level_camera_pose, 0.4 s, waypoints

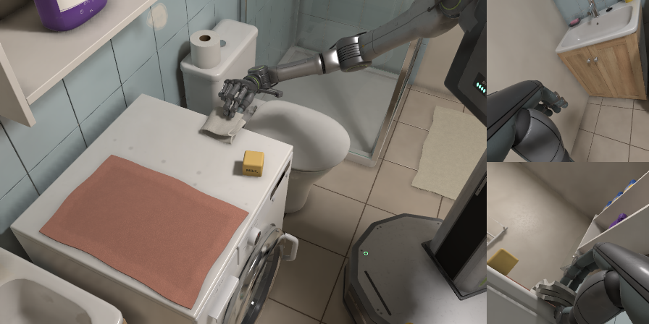R -28 969 1056, -42 37 -83, -17 -93 -33, 32, tips 18 32 148, 28 81 149, 8 81 149, -11 48 79, -25 47 71. L 235 827 144, 0 100 0, 95 0 33, 114, tips 18 13 147, 25 -124 148, 5 -124 149, -15 -125 145, -33 -123 122. Camera 992, 1 75 67, 100 -1 0
R493742514458537417483407467032t500500500i500500500m500500500r500500500l500500500 L559707286500600500595500533114t500500500i500500500m500500500r500500500l500500500

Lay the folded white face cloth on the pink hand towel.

R493741515458537417483407467016t500508499i500492500m500492500
